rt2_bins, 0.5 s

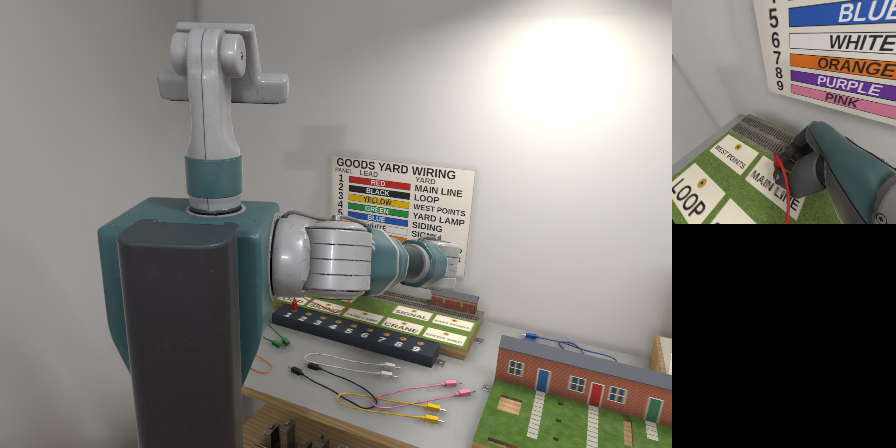R 752 -162 64, 6 63 -78, 99 -15 -4, 1, tips 15 36 124, 16 58 126, 7 45 63, -10 43 56, -22 42 51. Camera -616 -199 675, 95 4 -30, 5 -100 2

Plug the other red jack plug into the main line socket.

0 128 127 125 128 128 128 255 128 128 128 128 128 128 128 128 128 128 128 128 128 128 128
